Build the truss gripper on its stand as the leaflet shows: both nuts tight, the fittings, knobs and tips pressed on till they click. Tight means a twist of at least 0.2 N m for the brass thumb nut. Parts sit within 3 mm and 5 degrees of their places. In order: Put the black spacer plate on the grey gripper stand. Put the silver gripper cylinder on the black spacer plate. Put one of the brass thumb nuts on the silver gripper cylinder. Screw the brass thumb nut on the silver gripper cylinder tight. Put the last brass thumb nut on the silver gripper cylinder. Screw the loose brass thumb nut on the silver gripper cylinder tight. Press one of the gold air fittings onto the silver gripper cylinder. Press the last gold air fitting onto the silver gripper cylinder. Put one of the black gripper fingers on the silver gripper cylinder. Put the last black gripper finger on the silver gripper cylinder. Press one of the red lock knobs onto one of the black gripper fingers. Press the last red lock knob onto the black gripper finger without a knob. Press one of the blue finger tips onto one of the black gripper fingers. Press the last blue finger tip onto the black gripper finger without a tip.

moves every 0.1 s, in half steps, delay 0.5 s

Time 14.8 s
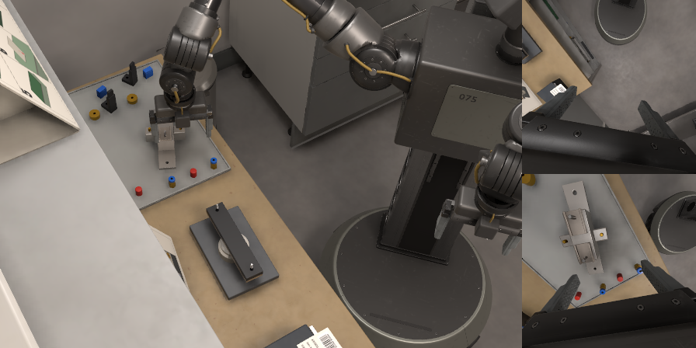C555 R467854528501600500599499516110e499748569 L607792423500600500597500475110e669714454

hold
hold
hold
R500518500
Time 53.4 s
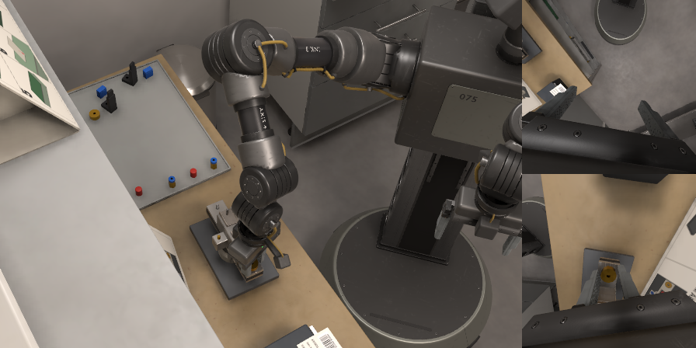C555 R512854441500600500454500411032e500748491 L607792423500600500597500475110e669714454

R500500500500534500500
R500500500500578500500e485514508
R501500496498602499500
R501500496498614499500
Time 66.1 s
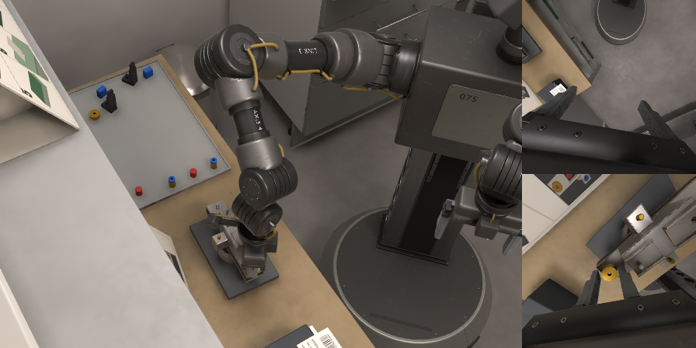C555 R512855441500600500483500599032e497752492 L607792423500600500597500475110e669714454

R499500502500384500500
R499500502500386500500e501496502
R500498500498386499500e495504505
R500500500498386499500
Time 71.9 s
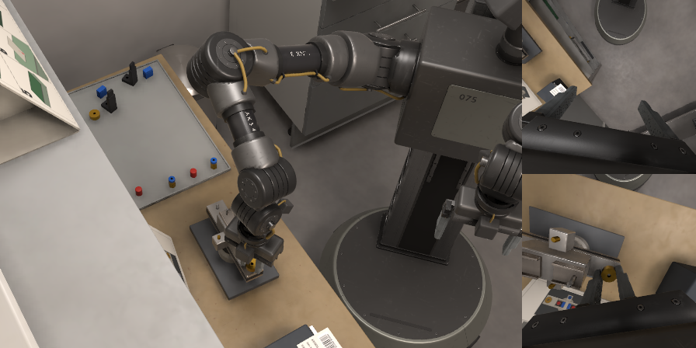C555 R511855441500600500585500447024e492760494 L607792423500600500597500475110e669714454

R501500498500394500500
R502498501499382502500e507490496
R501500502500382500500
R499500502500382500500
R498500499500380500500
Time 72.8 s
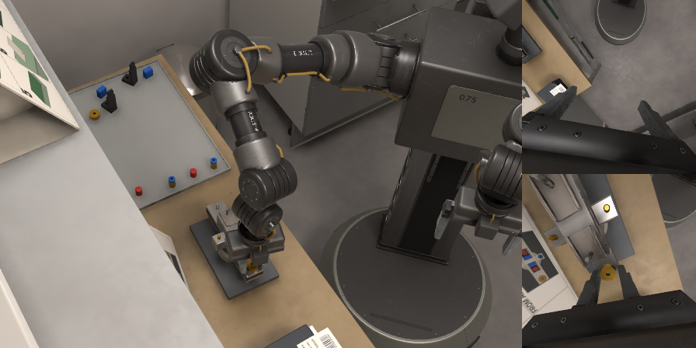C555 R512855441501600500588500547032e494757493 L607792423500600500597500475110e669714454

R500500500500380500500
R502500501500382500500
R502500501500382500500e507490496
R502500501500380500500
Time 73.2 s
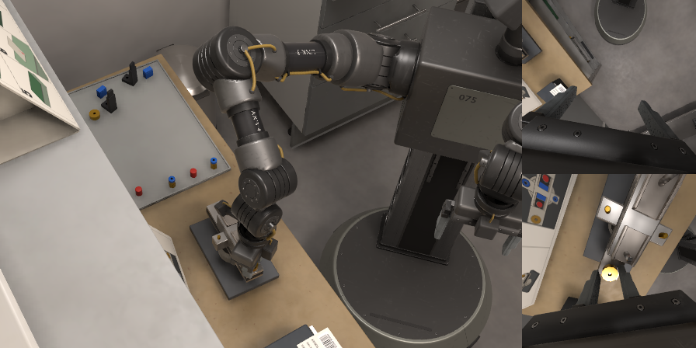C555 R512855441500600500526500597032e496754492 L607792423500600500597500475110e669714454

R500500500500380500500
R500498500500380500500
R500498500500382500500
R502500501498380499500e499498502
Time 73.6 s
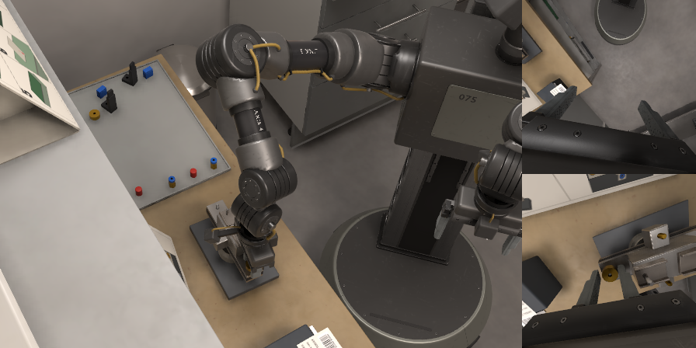C555 R512855441500600500455500589032e498751491 L607792423500600500597500475110e669714454

R500500500498380499500e492508506
R500500500500380500500
R498500499499380502500e504496499
R500498500500382500500e495504503
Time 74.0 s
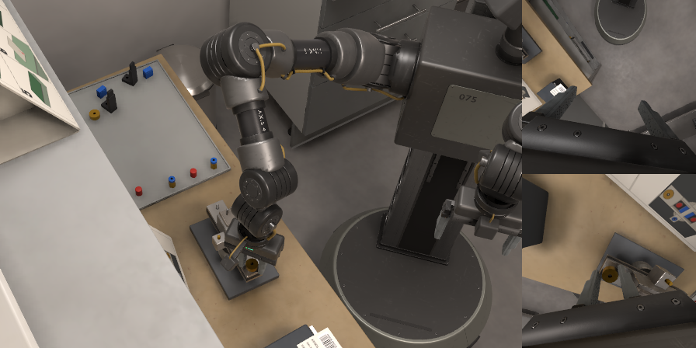C555 R512855441500600500402500518032e501748490 L607792423500600500597500475110e669714454

R502500501500382500500
R499500502500384500500
R500500500500402500500
R500498500500430500480e504496499
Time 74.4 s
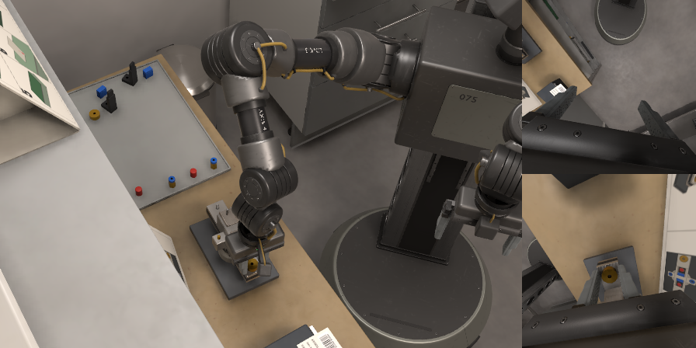C555 R511855441500600500420500440032e501748490 L607792423500600500597500475110e669714454

R500498500500482500500
R500498500500534500500
R501500496500580500500
R501500496500606500500
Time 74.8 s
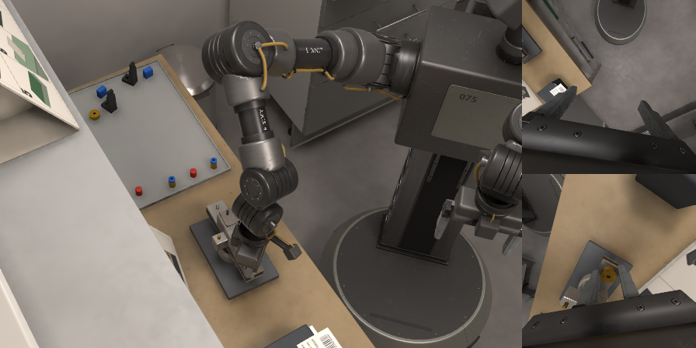C555 R511855441500600499488499401032e501747490 L607792423500600500597500475110e669714454

R501500498500618500500
R501500498500622500500
R501500498500622500500e486520506
R502500499500620500500
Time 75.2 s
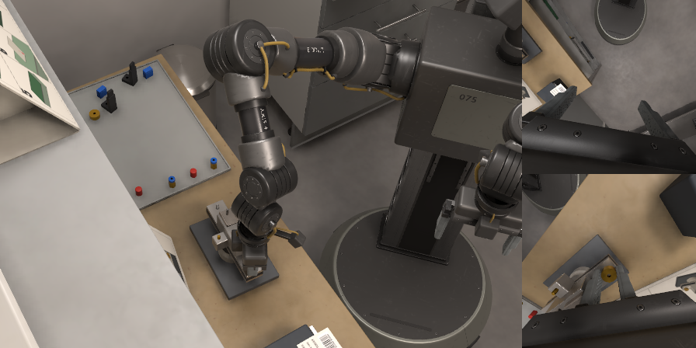C555 R511855441500600500491500400026e501747490 L607792423500600500597500475110e669714454

R503500497500620500500
R503500497500622500500
R503500497500622500500
R503500497500620500500e488516505
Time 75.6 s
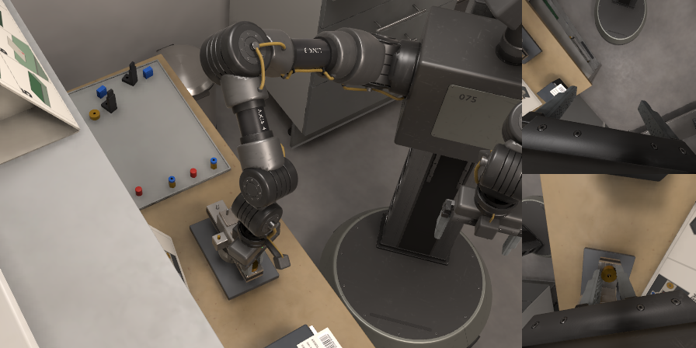C555 R511855441500600500423500437026e499750491 L607792423500600500597500475110e669714454

R503500497500620500500
R503500497499620502500
R503500497499620502500
R503500497500622500500e491516504
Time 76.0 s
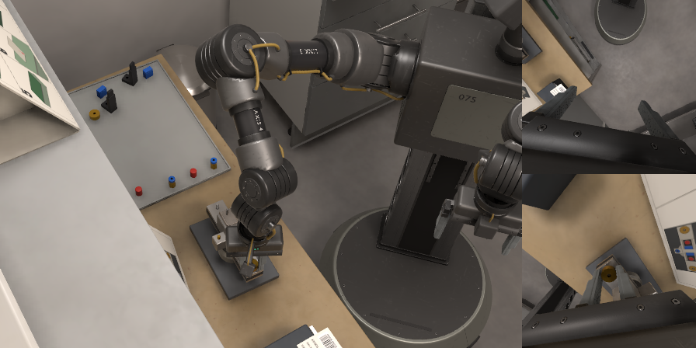C555 R511855441500600500401500514026e497753492 L607792423500600500597500475110e669714454

R503500497500620500500
R503500497498622499500
R505500497498620499500
R505500497498616499500e491518504
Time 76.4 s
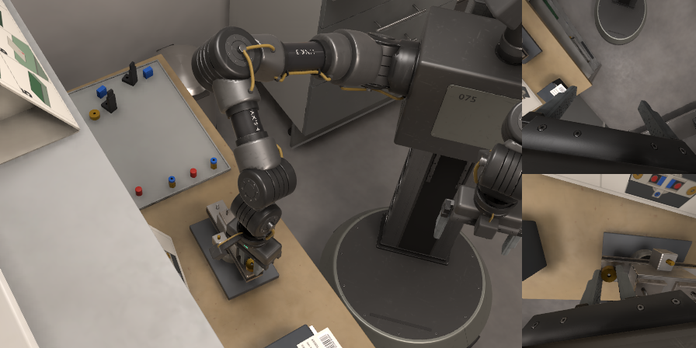C555 R511855441500600500443500582026e495755493 L607792423500600500597500475110e669714454

R502500499500500500500
hold
R498500501
hold
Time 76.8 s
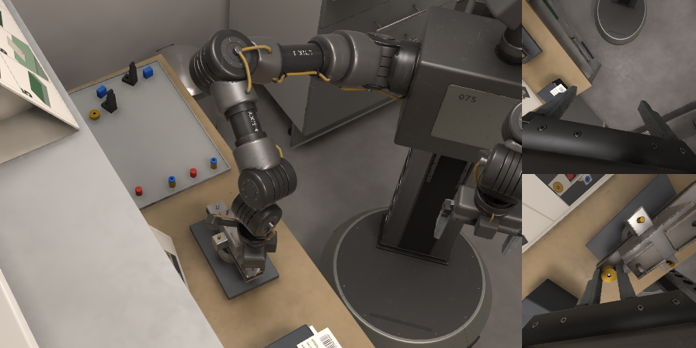C555 R511855441500600500521500598026e494758493 L607792423500600500597500475110e669714454

hold
R498500501500500500500
R498500501500510500500
R496500501500520500500
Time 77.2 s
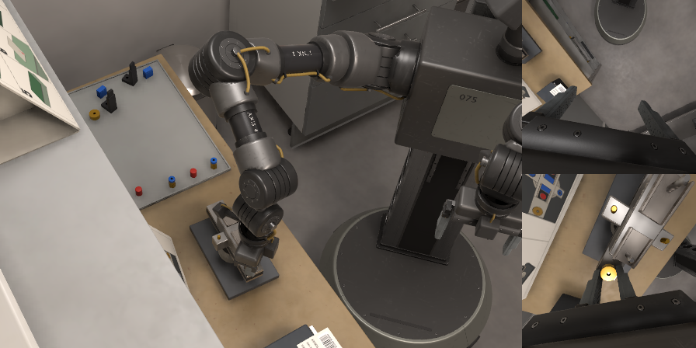C555 R512855441500600500532500595026e493759493 L607792423500600500597500475110e669714454

R498500501500528500500
R498500501501530502500
R500498500501528502500
R500498500500526500500
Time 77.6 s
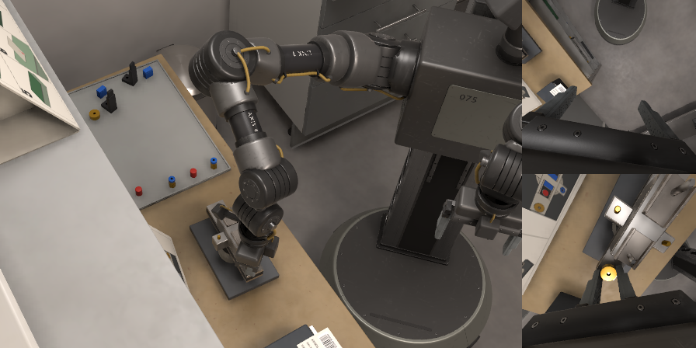C555 R512855441500600500533500594026e493759493 L607792423500600500597500475110e669714454

R502498501500516500500
R502498501500508500500
hold
hold
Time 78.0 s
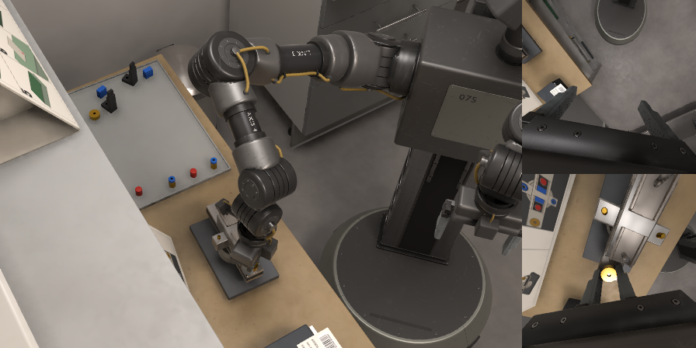C555 R511855441499600501551500586025e493759493 L607792423500600500597500475110e669714454

R500498500500514500500
R500498500500528500500
R500498500500536500500
R500498500500534500500
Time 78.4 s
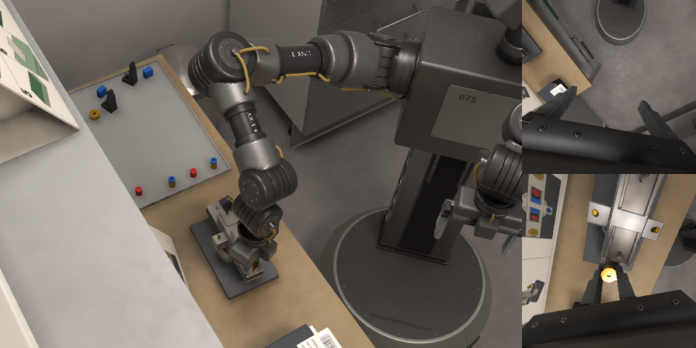C555 R511855441499600501557500582024e493759493 L607792423500600500597500475110e669714454

R500498500500522500500
hold
hold
R500498500500504500500
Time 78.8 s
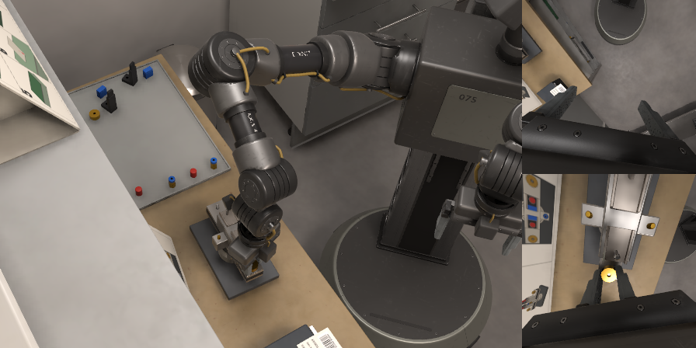C555 R511855441499600501568500573024e493759493 L607792423500600500597500475110e669714454

hold
R500498500500502500515
R500498500500502500509
hold
R502500501
hold
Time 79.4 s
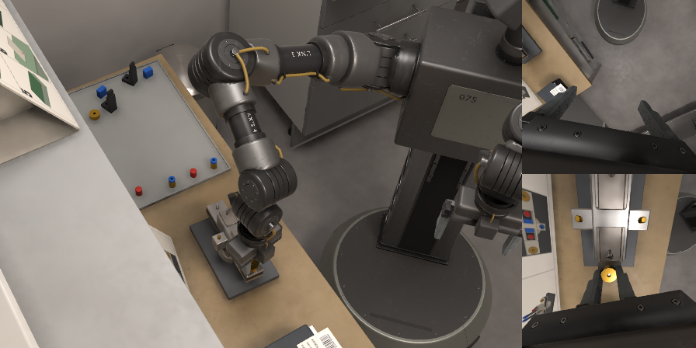C555 R511855441500600501574500567024e493759493 L607792423500600500597500475110e669714454

hold
hold
R500500500
hold
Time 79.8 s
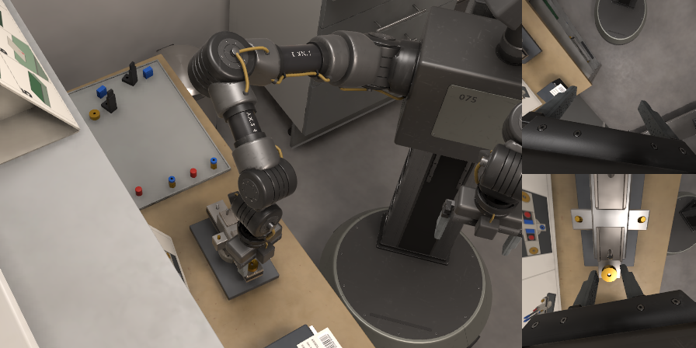C555 R511855441500600501575500566033e493759493 L607792423500600500597500475110e669714454

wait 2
R500472500
R498442501500496500500
R491412510498490499500
R481402524500486500505e509440550
R463416546500482500500e502448567
R443444565502480501500e497458580
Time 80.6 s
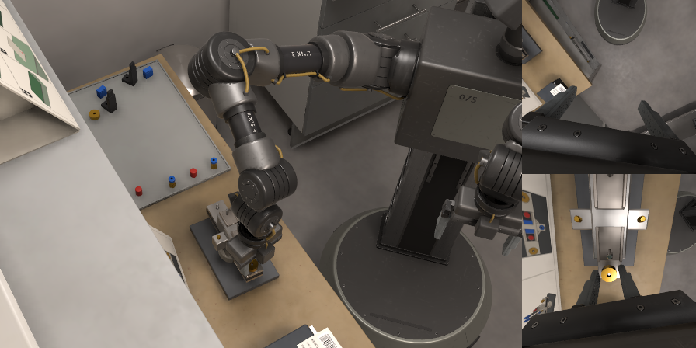C555 R511855441500600501575500566033e493758494 L607792423500600500597500475110e669714454

R430480582502478501500e486480589
R424504589500476500500e482496590
R425518592500474500500e480508590
R426522590500472500500e483514585
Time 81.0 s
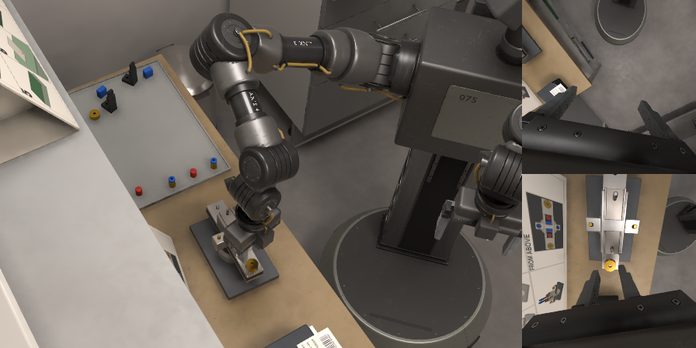C555 R509838444500600500570500571033e495748503 L607792423500600500597500475110e669714454

R424522587502472501500e489512578
R424522587502472501500e495512573
R424522587501472502500e495518573
R424522587501470502500e495522571
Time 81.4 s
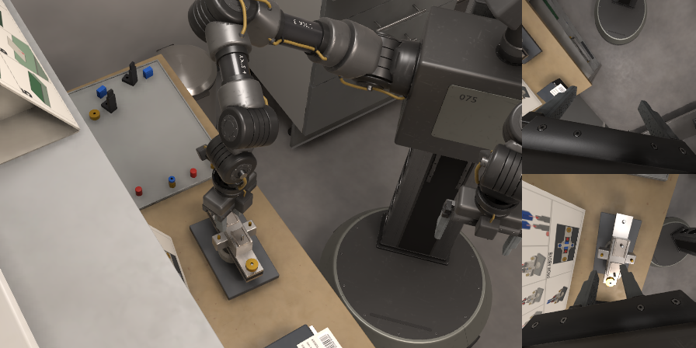C555 R495834460500600500558500581038e491747522 L607792423500600500597500475110e669714454

R425522585501470502500e503506557
R422520587501470502500e508496548
R423518585501470502500e507498541
R423518585500470500500e506504537
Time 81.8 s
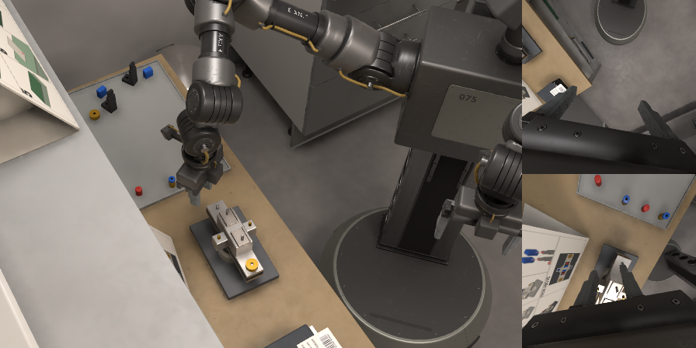C555 R480839478501600500541500591038e489750537 L607792423500600500597500475110e669714454

R420522588500470500500
R420522588501470502500
R420522588501470502500
R422520587501472502500
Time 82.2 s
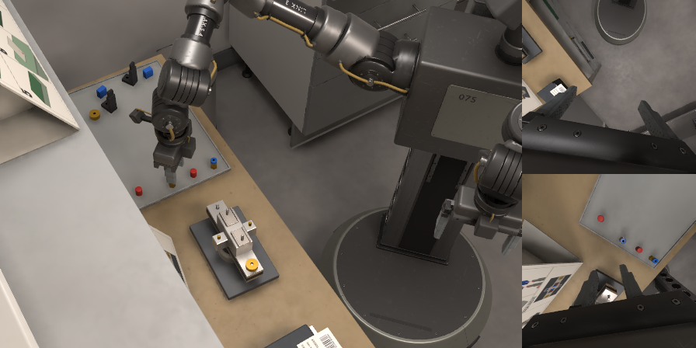C555 R465843495500600500521500598038e490751548 L607792423500600500597500475110e669714454

R425520583499472502500
R426522581499472502500
R423526583500474500500
R425526583502476501500
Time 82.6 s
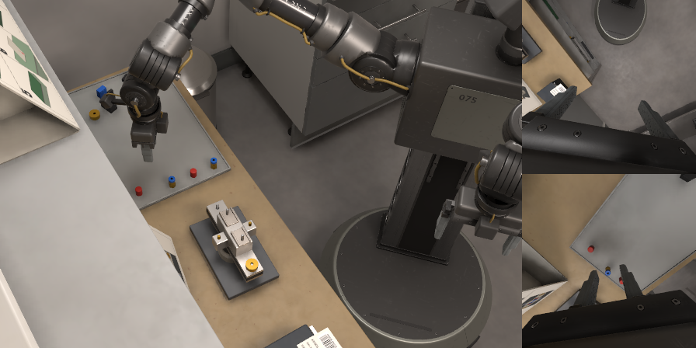C555 R450848512500600500500500600038e490753553 L607792423500600500597500475110e669714454

R425526583501478502500
R430524580501480502500
R437528572499484502500
R449532559499486502500
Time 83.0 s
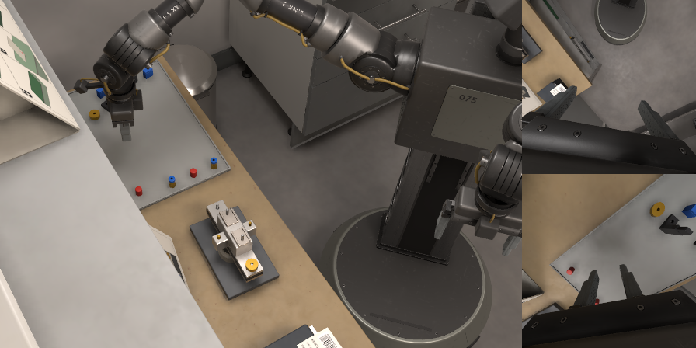C555 R434852528500600499481501598038e488757552 L607792423500600500597500475110e669714454

R467538539500490500500
R483538522502494501500
R493526511
hold
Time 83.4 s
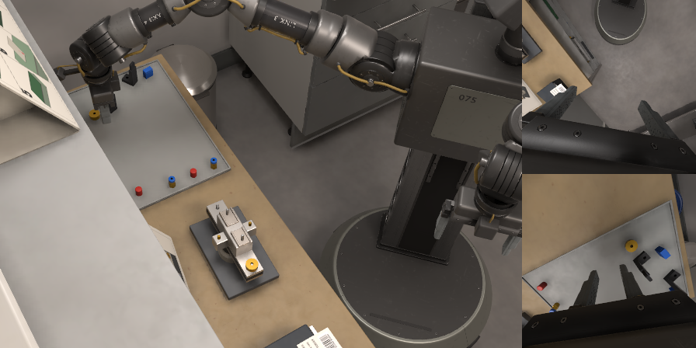C555 R420857545500600500467500594038e483768547 L607792423500600500597500475110e669714454

R500500500499500502500
hold
hold
hold
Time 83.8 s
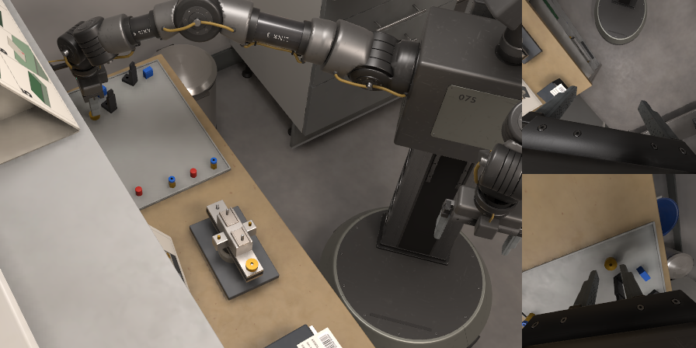C555 R414864552501600500461500592038e481778545 L607792423500600500597500475110e669714454

hold
hold
R501500498
hold
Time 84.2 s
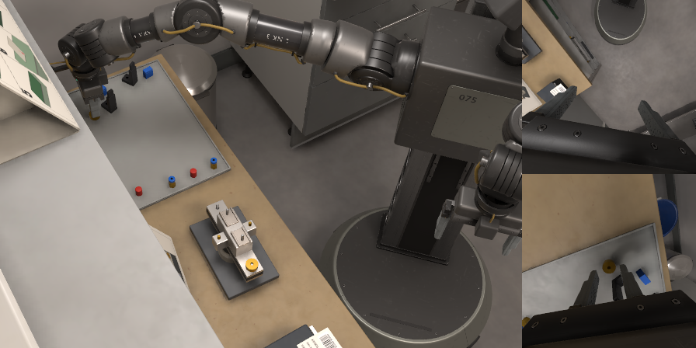C555 R414865552500600500461500592038e481778546 L607792423500600500597500475110e669714454

R501500498
hold
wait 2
R500514500
R499530502
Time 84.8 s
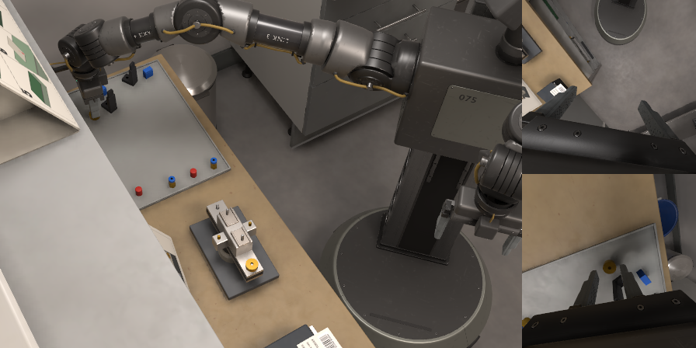C555 R414865552500600500461500592038e481778546 L607792423500600500597500475110e669714454

R501538502
R500530500
R500518500
hold
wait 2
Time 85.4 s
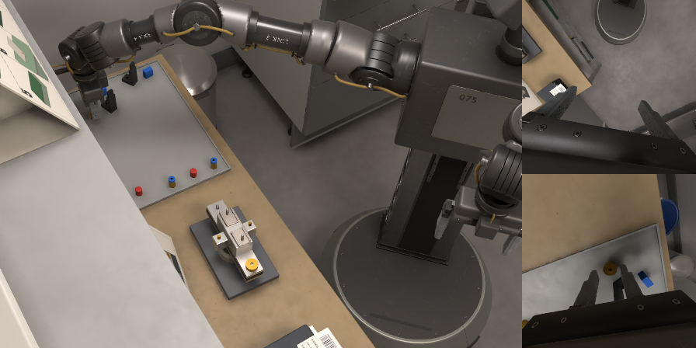C555 R414869552500600500461500592038e480781546 L607792423500600500597500475110e669714454

R500500500500500500475
hold
hold
hold
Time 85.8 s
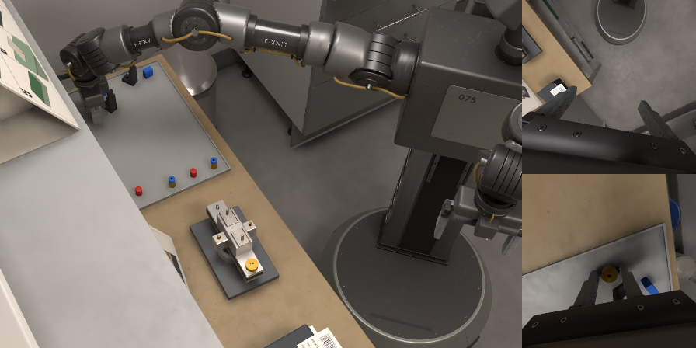C555 R414872552500600500461500592038e480782546 L607792423500600500597500475110e669714454

hold
hold
hold
hold
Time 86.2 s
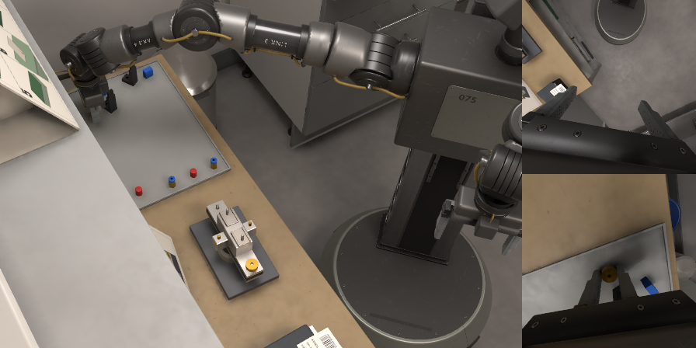C555 R413872552500600500461500592026e480783545 L607792423500600500597500475110e669714454

R511478489500496500500
R525460476500490500500
R546450454500480500500
R566458439501470498500
R576466427501462498500
R581474423501456498500
R581480423498452499500
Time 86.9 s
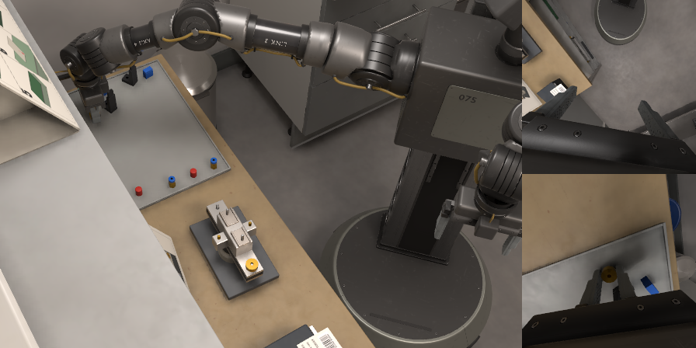C555 R414870551500600500459500591026e481777547 L607792423500600500597500475110e669714454

R583478423498450499500
R583478425499446498500
R585476424501444498500
R583476423501444498500
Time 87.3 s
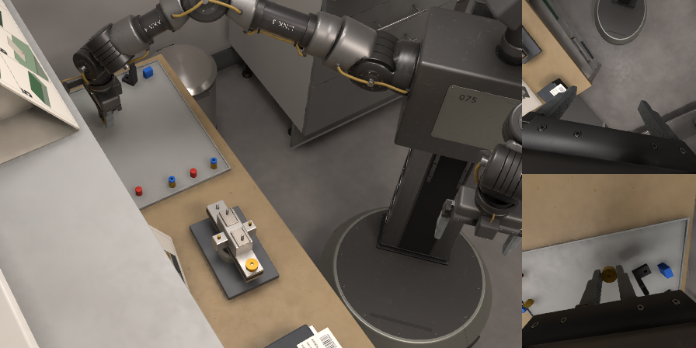C555 R427862538500600500441499580026e486761550 L607792423500600500597500475110e669714454

R583474423500444500500
R581474425498444499500
R580474427499444498500
R581474425501444498500
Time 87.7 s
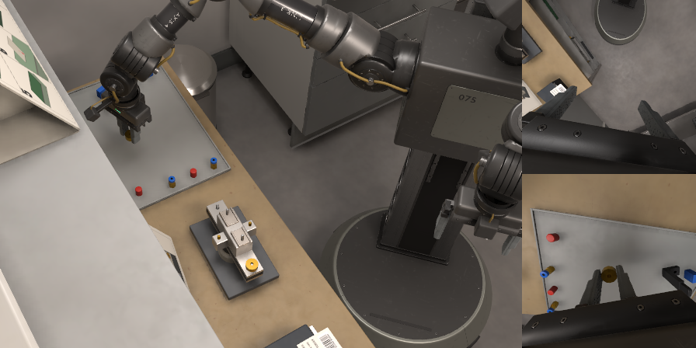C555 R441859525500600500419500559026e490752549 L607792423500600500597500475110e669714454

R580476427501446498500
R581476423500448500500
R579478424498452499500
R576480427499458498500
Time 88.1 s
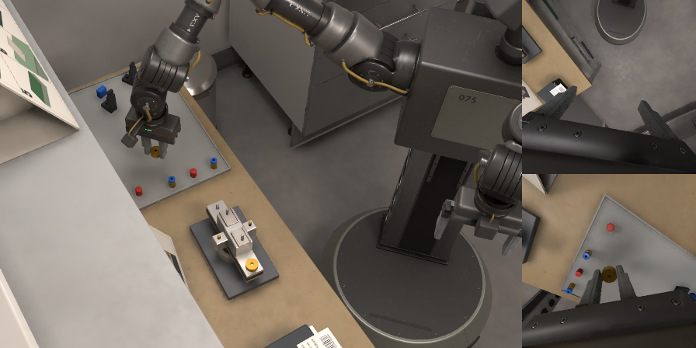C555 R460853508499600500402499518026e495741543 L607792423500600500597500475110e669714454

R570484432499464498500
R560494440500470500500e500498461
R549506451500476500500e492512469
R531518471500484500500
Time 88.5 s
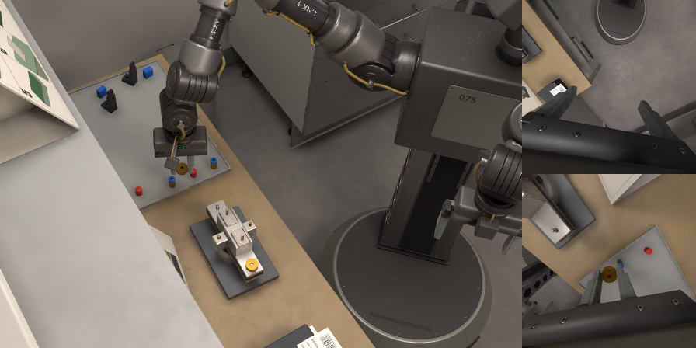C555 R476849493499600501402499481026e498735533 L607792423500600500597500475110e669714454

R516524486
R505516495498496499500
R502506499
hold
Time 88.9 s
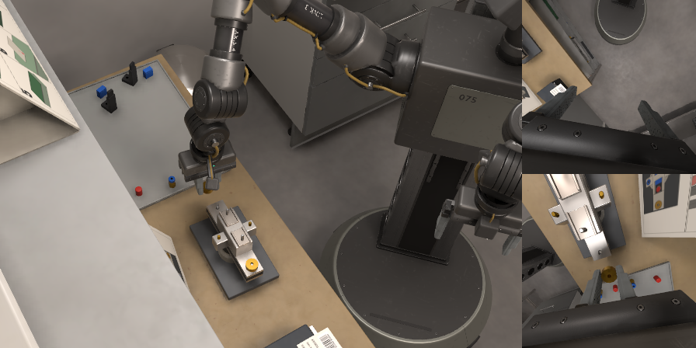C555 R489847480499600500409500458026e499734525 L607792423500600500597500475110e669714454

hold
hold
R501504498
R502506499
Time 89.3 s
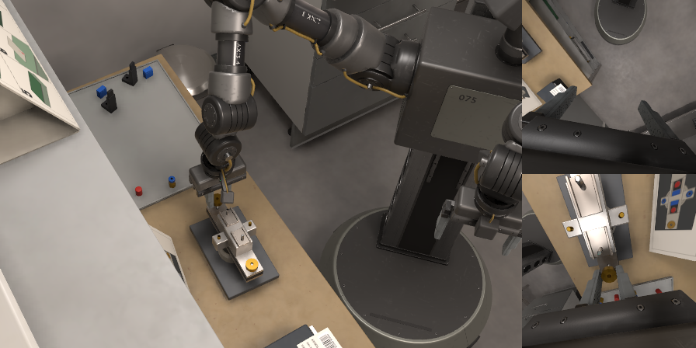C555 R492850477500600500412500453026e498736523 L607792423500600500597500475110e669714454

R502506499
hold
hold
hold
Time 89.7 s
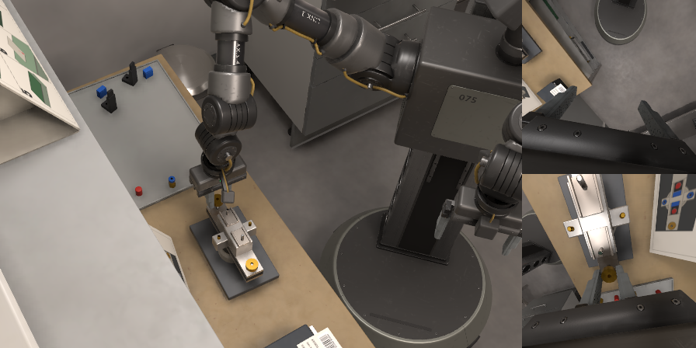C555 R492850477500600500412500453026e498736522 L607792423500600500597500475110e669714454

hold
R500500500
R500504500
R502506501
R502508501
R500508500
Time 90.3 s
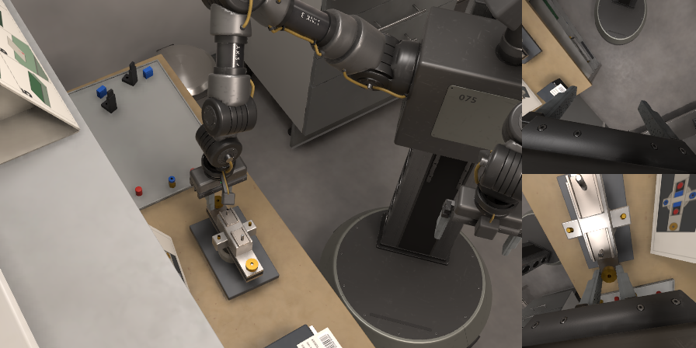C555 R492851477500600500412500453026e497737522 L607792423500600500597500475110e669714454

R502498501
hold
hold
hold
hold
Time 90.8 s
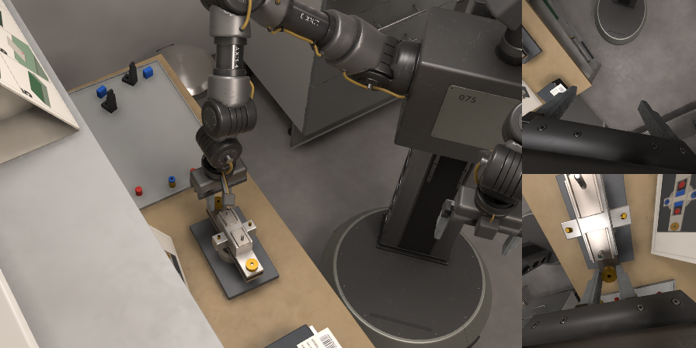C555 R492852477500600500412499453026e497738521 L607792423500600500597500475110e669714454

R500500500
hold
hold
hold
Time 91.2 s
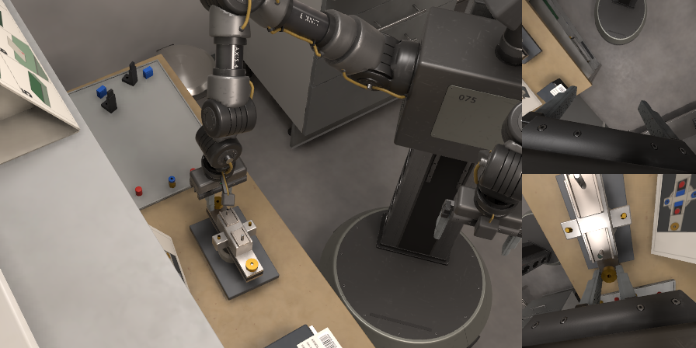C555 R493852477500600500412500453026e497737522 L607792423500600500597500475110e669714454

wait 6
R498498499502500499500
R498500499
R498504499
R500508500
R502508501
R502508501
R502508501
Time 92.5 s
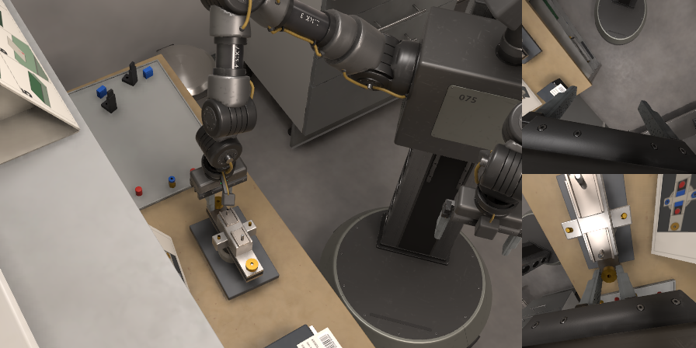C555 R492852477500600501412501453026e497737521 L607792423500600500597500475110e669714454

hold
R500500500
hold
hold
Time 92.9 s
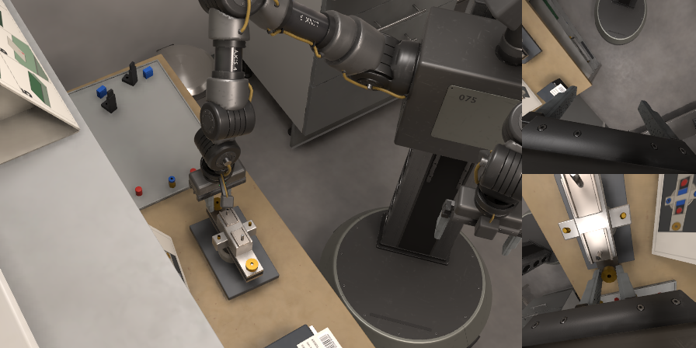C555 R492854477500600501412501453026e496739520 L607792423500600500597500475110e669714454

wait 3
R502498501500524500500
R502498501499552502500
R502498501499580502500
R502500501499600502500
R502500501499612502500
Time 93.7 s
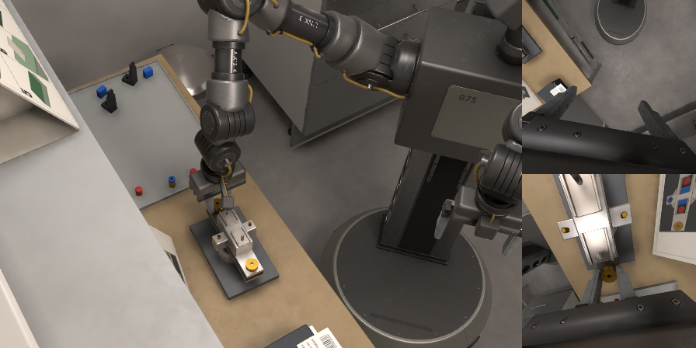C555 R492854477500600501412501453026e496739520 L607792423500600500597500475110e669714454

R502500501501614502500
R502500501502616501500
R502498501502616501500e495506503
R504498501501616502500
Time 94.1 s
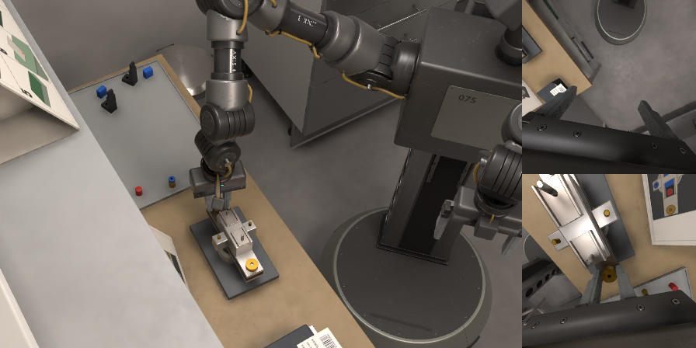C555 R492854477500600501400500490026e495740522 L607792423500600500597500475110e669714454

R504498501501614502500
R504500501502614501500
R506500502502614501500
R506500500502614501500
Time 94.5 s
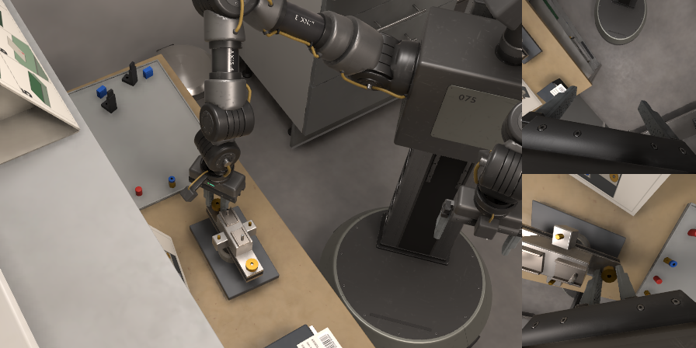C555 R492854477500600501423500563026e493742524 L607792423500600500597500475110e669714454

R506500500502614501500
R504500499500616500500e498506501
R505500497500616500500
R505500497500616500500
